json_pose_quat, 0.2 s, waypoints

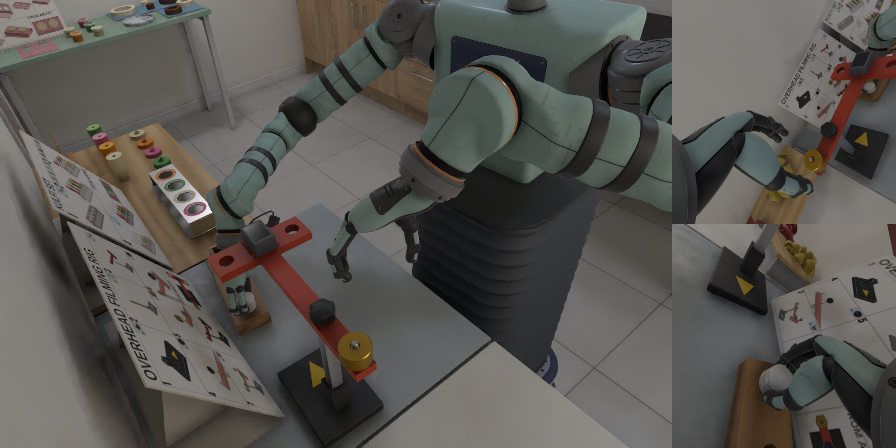R 579 -180 55, 0 0 -100, 71 71 0, 30, tips 13 16 104, 20 58 105, 5 58 105. L 539 171 382, 0 0 -100, -88 48 0, 64, tips 13 -1 104, 20 -78 106, 5 -78 105. Base. Camera 796 450 761, -45 -62 -64, -76 65 -9
{"right": {"position": [0.579, -0.180, 0.055], "rotation": [0.000, 0.382, 0.924, 0.001], "gripper": 0.030, "thumb": [0.013, 0.016, 0.104], "index": [0.020, 0.058, 0.105], "middle": [0.005, 0.058, 0.105]}, "left": {"position": [0.539, 0.171, 0.382], "rotation": [0.001, -0.508, 0.861, 0.001], "gripper": 0.064, "thumb": [0.013, -0.001, 0.104], "index": [0.020, -0.078, 0.106], "middle": [0.005, -0.078, 0.105]}, "base": [0.000, 0.000, 0.000]}

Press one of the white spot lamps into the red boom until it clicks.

{"right": {"position": [0.578, -0.181, 0.069], "gripper": 0.015, "thumb": [0.013, 0.032, 0.101], "index": [0.019, 0.052, 0.104], "middle": [0.005, 0.050, 0.102]}, "left": {"position": [0.539, 0.171, 0.383]}}
